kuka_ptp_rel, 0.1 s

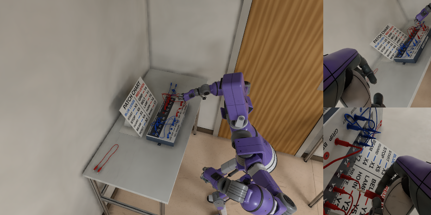R joints 136 123 -119 128 60 -18 -59, 414 -475 185, 73 -54 -42, 60 80 0, 1, tips 18 34 106, 19 55 108, 7 45 63, -10 43 56. L joints 100 111 -39 105 145 -86 -40, 290 380 419, 16 -21 -96, -58 77 -26, 10, tips 17 -29 106, 18 -65 107, 6 -43 74, -10 -40 66. Torso joints 441. Base. Camera 480 952 1466, 4 -71 -70, -100 -5 -1

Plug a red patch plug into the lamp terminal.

R: GRIP(0.0)
L: GRIP(10.7)
